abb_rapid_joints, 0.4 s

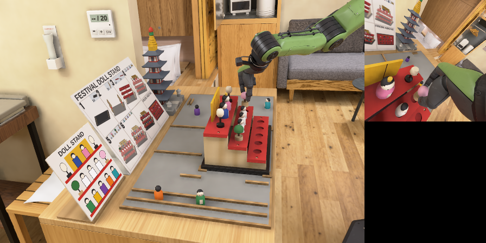R joints 25 42 68 -111 105, 415 -580 163, -2 -2 -100, -63 -77 3, 13, tips 15 26 124, 15 64 126, 6 43 68, -10 41 61. Torso joints 900. Base. Camera 1338 -69 592, -67 -59 -45, -63 77 -7
MoveAbsJ [24.9,41.7,67.6,-111.1,104.7], vmax, fine, tool0;
g_MoveTo 13.0;
Set_thumb [15.3,25.7,124.4];
Set_index [15.1,64.0,126.2];
Set_middle [6.3,43.3,68.2];
Set_ring [-9.7,41.2,60.7];
Set_torso [900.3];
Set_base [0.0,0.0,0.0];

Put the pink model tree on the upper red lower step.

MoveAbsJ [23.7,41.5,67.8,-109.7,105.4], vmax, fine, tool0;
g_MoveTo 0.0;
Set_thumb [16.0,32.4,122.9];
Set_index [15.9,57.3,125.0];
Set_middle [6.2,43.3,68.2];
Set_ring [-9.7,41.2,60.6];
Set_base [-0.2,0.0,0.0];
